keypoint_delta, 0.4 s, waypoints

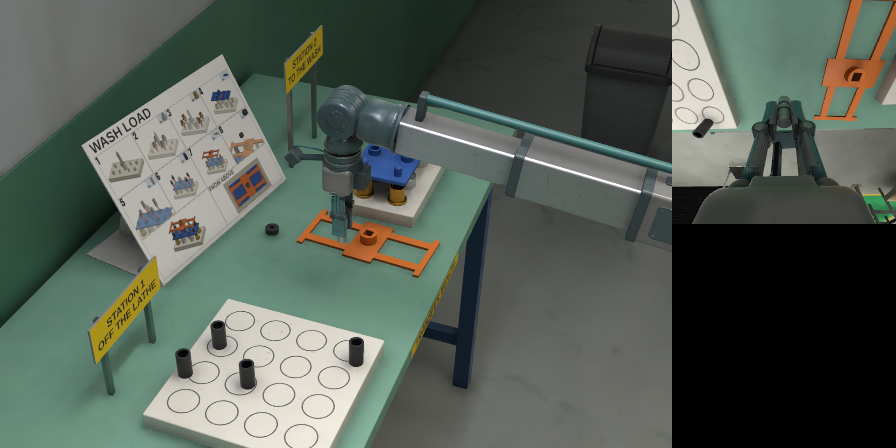R 11 1019 1389, 0 100 -1, 36 1 93, 17. Base. Camera 1138, 0 59 81, 100 0 0

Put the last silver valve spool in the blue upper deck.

R537484668506499517494499485 B500500500
